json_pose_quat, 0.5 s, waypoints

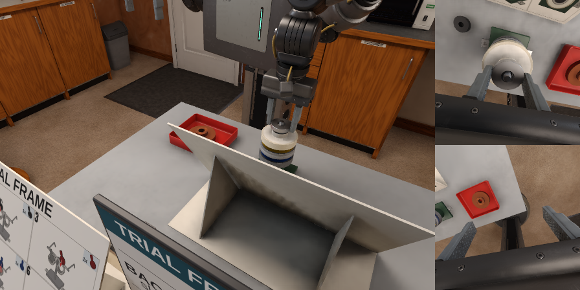R 456 -78 370, 0 0 -100, 0 -100 0, 110. L 391 327 169, 0 0 -100, 16 -99 0, 49. Camera 921 571 553, -59 -50 -63, -65 76 1
{"right": {"position": [0.456, -0.078, 0.370], "rotation": [0.000, 1.000, 0.000, 0.000], "gripper": 0.110}, "left": {"position": [0.391, 0.327, 0.169], "rotation": [0.002, 0.997, 0.078, -0.001], "gripper": 0.049}}

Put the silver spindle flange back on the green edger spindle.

{"right": {"position": [0.455, -0.078, 0.370]}, "left": {"position": [0.391, 0.327, 0.159], "rotation": [-0.002, 0.997, 0.076, 0.001], "gripper": 0.039}}
